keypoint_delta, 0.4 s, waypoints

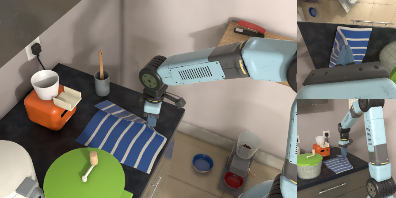R 62 893 755, 0 100 0, -18 0 -98, 2. Camera 1024, 4 72 69, 100 -6 0

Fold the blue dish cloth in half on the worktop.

R483536433493499505506499496
